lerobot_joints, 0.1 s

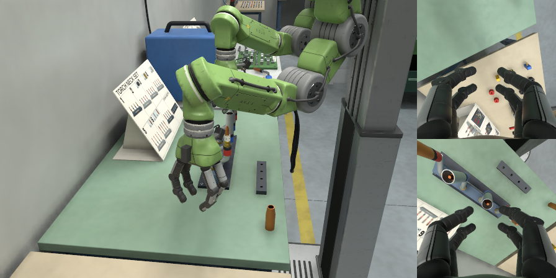R joints -43 -36 76 74 119 148 34, 332 30 233, 3 1 -100, -61 79 -1, 44, tips 18 -30 146, 18 30 146, -18 30 146, -18 -30 146. L joints 45 -22 58 76 126 138 55, 348 469 193, 4 7 -100, -89 46 0, 37, tips 18 27 147, 18 -26 146, -18 -26 146, -18 26 146. Torso joints 847. Base. Camera 230 1089 652, 13 -88 -45, -99 -13 -3
{"right_j1.pos": -42.7, "right_j2.pos": -35.8, "right_j3.pos": 75.8, "right_j4.pos": 74.3, "right_j5.pos": 119.1, "right_j6.pos": 147.8, "right_j7.pos": 34.4, "right_grip.pos": 35, "right_thumb_x.pos": 18.4, "right_thumb_y.pos": -30.3, "right_thumb_z.pos": 146.3, "right_index_x.pos": 18.4, "right_index_y.pos": 30.0, "right_index_z.pos": 146.4, "right_middle_x.pos": -18.4, "right_middle_y.pos": 29.6, "right_middle_z.pos": 146.3, "right_ring_x.pos": -18.4, "right_ring_y.pos": -29.5, "right_ring_z.pos": 146.0, "left_j1.pos": 44.6, "left_j2.pos": -22.3, "left_j3.pos": 58.5, "left_j4.pos": 76.0, "left_j5.pos": 126.4, "left_j6.pos": 137.8, "left_j7.pos": 55.3, "left_grip.pos": 29, "left_thumb_x.pos": 18.4, "left_thumb_y.pos": 26.5, "left_thumb_z.pos": 146.6, "left_index_x.pos": 18.4, "left_index_y.pos": -26.3, "left_index_z.pos": 146.3, "left_middle_x.pos": -18.4, "left_middle_y.pos": -26.2, "left_middle_z.pos": 146.4, "left_ring_x.pos": -18.4, "left_ring_y.pos": 26.0, "left_ring_z.pos": 146.4, "t1.pos": 846.9, "forward.pos": 0.0, "left.pos": 0.0, "turn_left.pos": 0.0}

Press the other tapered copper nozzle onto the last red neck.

{"right_j1.pos": -40.2, "right_j2.pos": -39.2, "right_j3.pos": 80.2, "right_j4.pos": 73.7, "right_j5.pos": 118.9, "right_j6.pos": 148.2, "right_j7.pos": 31.9, "right_grip.pos": 35, "right_thumb_x.pos": 18.4, "right_thumb_y.pos": -30.8, "right_thumb_z.pos": 146.3, "right_index_x.pos": 18.4, "right_index_y.pos": 30.7, "right_index_z.pos": 146.1, "right_middle_x.pos": -18.4, "right_middle_y.pos": 29.2, "right_middle_z.pos": 146.1, "right_ring_x.pos": -18.4, "right_ring_y.pos": -29.5, "right_ring_z.pos": 145.9, "left_j1.pos": 44.9, "left_j2.pos": -25.3, "left_j3.pos": 58.5, "left_j4.pos": 78.6, "left_j5.pos": 126.1, "left_j6.pos": 138.2, "left_j7.pos": 56.9, "left_grip.pos": 37, "left_thumb_x.pos": 18.3, "left_thumb_y.pos": 31.2, "left_thumb_z.pos": 146.6, "left_index_x.pos": 18.4, "left_index_y.pos": -31.2, "left_index_z.pos": 146.3, "left_middle_x.pos": -18.4, "left_middle_y.pos": -31.0, "left_middle_z.pos": 146.3, "left_ring_x.pos": -18.4, "left_ring_y.pos": 30.8, "left_ring_z.pos": 146.4, "t1.pos": 847.5, "forward.pos": 0.0, "left.pos": -0.1, "turn_left.pos": 0.0}
